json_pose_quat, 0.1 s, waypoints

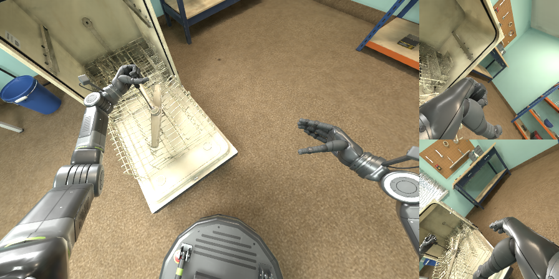R 561 -191 375, 10 97 -24, 98 -14 -15, 96, tips 15 -12 123, 21 106 124, 4 106 125, -13 107 122, -28 104 102. L 764 419 418, 44 -89 -6, -90 -44 -8, 23, tips 14 0 124, 20 -38 67, 6 -38 68, -9 -26 74, -18 -26 76. Camera 329 19 800, 38 17 -91, 18 -98 -11
{"right": {"position": [0.561, -0.191, 0.375], "rotation": [0.447, -0.624, -0.478, -0.426], "gripper": 0.096, "thumb": [0.015, -0.012, 0.123], "index": [0.021, 0.106, 0.124], "middle": [0.004, 0.106, 0.125], "ring": [-0.013, 0.107, 0.122], "little": [-0.028, 0.104, 0.102]}, "left": {"position": [0.764, 0.419, 0.418], "rotation": [0.337, 0.603, -0.409, 0.596], "gripper": 0.023, "thumb": [0.014, 0.000, 0.124], "index": [0.020, -0.038, 0.067], "middle": [0.006, -0.038, 0.068], "ring": [-0.009, -0.026, 0.074], "little": [-0.018, -0.026, 0.076]}}

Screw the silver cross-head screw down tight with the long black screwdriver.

{"right": {"rotation": [0.445, -0.627, -0.479, -0.423]}, "left": {"position": [0.785, 0.437, 0.417], "rotation": [0.209, 0.674, -0.278, 0.652], "gripper": 0.026, "thumb": [0.013, 0.000, 0.124], "index": [0.020, -0.041, 0.063], "middle": [0.006, -0.040, 0.065], "ring": [-0.009, -0.026, 0.075], "little": [-0.015, -0.026, 0.075]}}
